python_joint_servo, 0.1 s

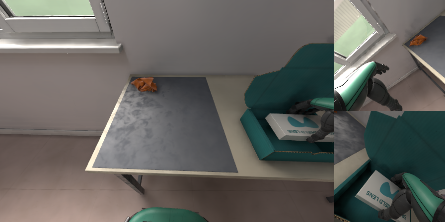R joints 83 111 -71 130 80 -51 25, 430 -405 82, 0 0 -100, 100 1 0, 81, tips 16 -1 124, 21 95 125, 4 95 125, -12 95 122, -28 92 108. L joints 12 76 54 114 86 -107 14, 390 450 286, 0 0 -100, -100 0 0, 96, tips 15 12 123, 21 -106 124, 4 -106 125, -13 -107 122, -28 -104 102. Torso joints 159. Base. Head 3 34. Camera 190 5 395, 67 5 -74, 6 -100 -1
right.servo_j([1.449, 1.935, -1.237, 2.264, 1.403, -0.883, 0.439])
right.gripper.move(0.081)
right.move_thumb(0.016, -0.001, 0.124)
right.move_index(0.021, 0.095, 0.125)
right.move_middle(0.004, 0.095, 0.125)
right.move_ring(-0.012, 0.095, 0.122)
right.move_little(-0.028, 0.092, 0.108)
left.servo_j([0.205, 1.328, 0.940, 1.996, 1.496, -1.869, 0.236])
left.gripper.move(0.096)
left.move_thumb(0.015, 0.012, 0.123)
left.move_index(0.021, -0.106, 0.124)
left.move_middle(0.004, -0.106, 0.125)
left.move_ring(-0.013, -0.107, 0.122)
left.move_little(-0.028, -0.104, 0.102)
torso.move(0.159)
base.move(0.000, 0.000, 0.000)
head.move(0.058, 0.594)

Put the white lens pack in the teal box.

right.servo_j([1.412, 1.927, -1.283, 2.267, 1.333, -0.820, 0.476])
right.gripper.move(0.066)
right.move_thumb(0.016, 0.022, 0.124)
right.move_index(0.021, 0.082, 0.126)
right.move_middle(0.005, 0.088, 0.125)
right.move_ring(-0.013, 0.091, 0.122)
head.move(0.060, 0.593)
